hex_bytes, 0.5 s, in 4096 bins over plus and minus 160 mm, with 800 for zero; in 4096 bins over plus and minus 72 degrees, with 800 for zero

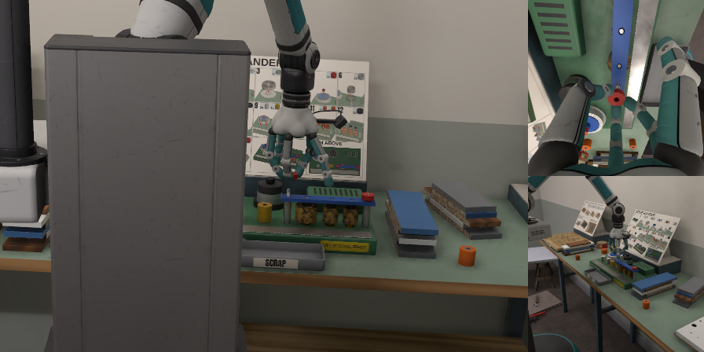R 87 530 1683, 0 100 0, -79 0 -61, 22, tips 0 -19 146, 89 -29 145, 12 16 146, -11 15 146, -89 -29 145. Base. Camera 646, 2 31 95, 100 -5 0

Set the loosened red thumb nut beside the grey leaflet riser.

7124C47B48027FBE0DF4F800800800800800800800800800800800800800800800800800800
